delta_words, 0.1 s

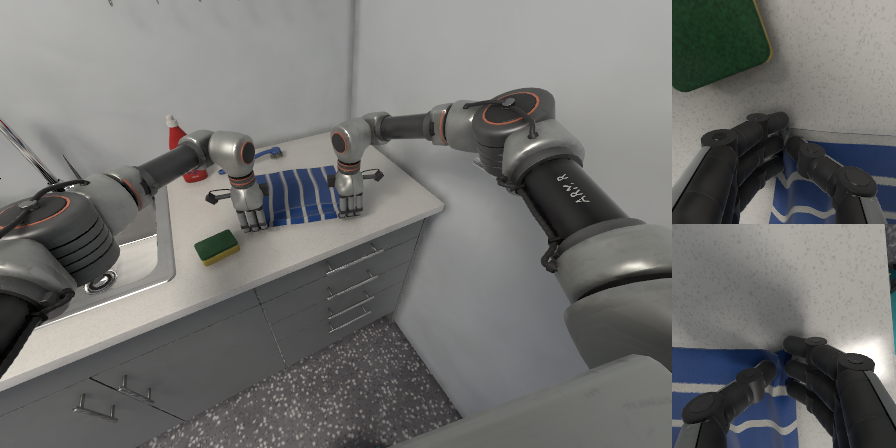R 33 530 590, 0 100 1, 23 1 -97, 6, tips 0 -15 145, 23 9 146, 0 8 146, -23 8 147. L -227 529 530, 0 100 1, -23 -1 97, 0, tips 0 11 146, 23 -5 147, 0 -7 148, -23 -5 147. Base. Camera 683, 0 71 71, 100 0 0

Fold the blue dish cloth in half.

R down 4 tipaway 0 close 4t500499500i500495500m500495500r500495500 L down 4 tipaway 0 close 1t500498499i500501499m500503498r500502499 B500500500
